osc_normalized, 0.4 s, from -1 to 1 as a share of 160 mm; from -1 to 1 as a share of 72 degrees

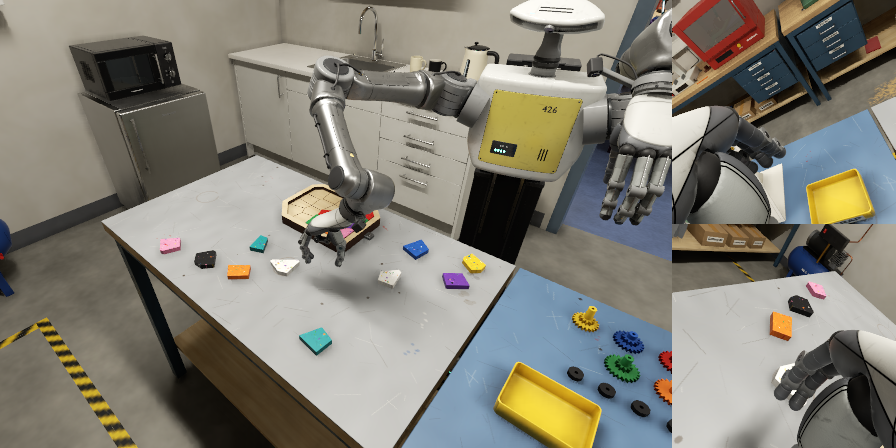R 636 -385 932, 6 1 -100, 11 -99 -1, 58, tips 13 14 134, 25 88 136, 7 88 136, -11 44 71. L 616 118 1239, 0 0 -100, -100 0 0, 104, tips 9 10 133, 25 -112 135, 7 -113 135, -11 -113 131. Base. Camera 1261 -58 1543, -74 -34 -58, -42 91 0

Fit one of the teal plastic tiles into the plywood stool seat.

[0.634, 0.265, -0.012, -0.035, 0.026, 0.504, -0.11, 0.000, 0.000, 0.000, 0.000, 0.000, 0.000, 0.000, 0.000, 0.000, 0.000, 0.000, 0.000, 0.000, 0.000, 0.000, 0.000, 0.000, 0.000, -1.00, 0.000, 0.000, 0.000, 0.000, 0.000, 0.000, 0.000, 0.000, 0.000, 0.000, 0.000, 0.000, 0.000, 0.000, 0.000]
